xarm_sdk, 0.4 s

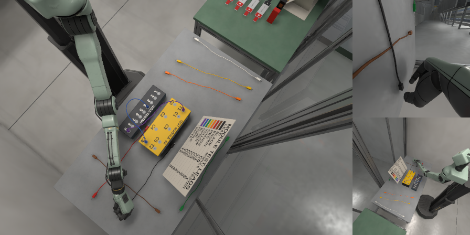R 693 -579 43, 4 -79 -61, 100 2 4, 16, tips 19 31 148, 20 81 150, 8 53 90, -13 49 79. Base. Camera 761 -192 1289, -14 17 -98, 76 65 0
arm.set_servo_cartesian([693.1, -579.4, 43.0, 175.9, 52.4, 88.0])
arm.set_gripper_position(119)
arm.move_thumb(19.2, 31.4, 148.3)
arm.move_index(20.2, 80.5, 149.8)
arm.move_middle(7.6, 52.8, 89.5)
arm.move_ring(-13.4, 48.8, 79.4)
base.move(0.0, 0.0, 0.0)

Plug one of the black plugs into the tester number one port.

arm.set_servo_cartesian([691.7, -578.5, 34.4, 176.4, 52.0, 90.5])
arm.set_gripper_position(116)
arm.move_thumb(19.3, 31.4, 148.2)
arm.move_index(19.9, 80.4, 149.7)
arm.move_middle(7.5, 52.9, 89.7)
arm.move_ring(-13.4, 48.7, 79.5)
